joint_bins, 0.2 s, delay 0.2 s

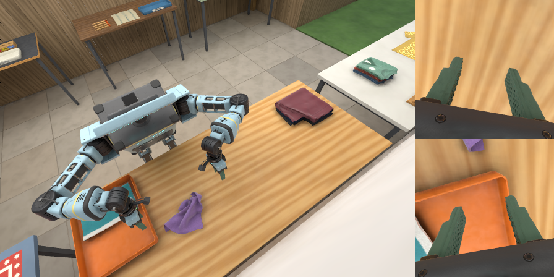R joints 133 48 -86 112 89 -92 -27, 520 -218 975, 25 0 -97, 97 1 25, 50. L joints 134 47 -89 113 89 -90 -24, 518 209 971, 25 0 -97, -97 -2 -25, 53. Torso joints 345. Base. Camera 866 10 1874, -52 24 -82, 52 85 -8

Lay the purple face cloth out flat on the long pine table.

126 120 128 120 128 129 114 116 126 125 128 135 123 130 156 106 128 128 128 128
